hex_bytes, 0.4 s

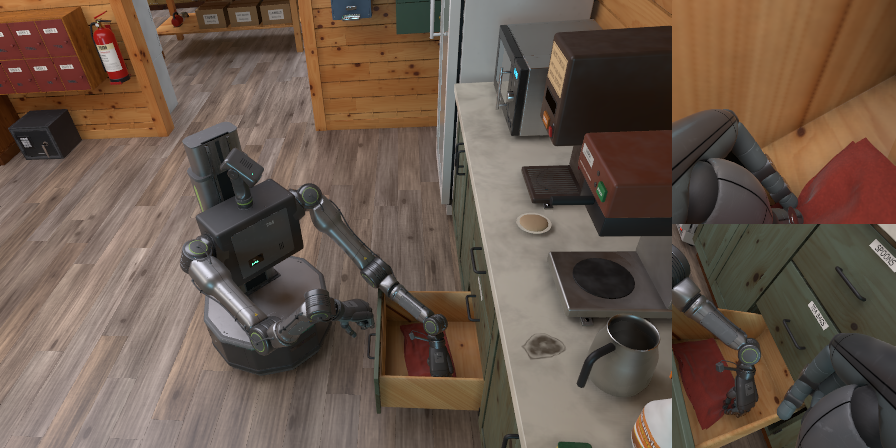R -47 1284 1037, 12 99 -3, 82 -8 56, 17, tips 18 31 148, 18 80 149, 8 52 89, -12 48 78, -25 47 71. L 227 1790 1159, 0 100 4, -4 -4 100, 0, tips 18 -46 148, 19 -64 150, 8 -52 88, -12 -48 79, -25 -47 71. Camera 1947, -6 63 78, 100 10 0

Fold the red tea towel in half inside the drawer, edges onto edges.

8007FF800800800800D908008008008008008008008008008008008008008008008048117A88138007FFFFF8057877D98128677D88008007E88018027E67FC7FB7E9
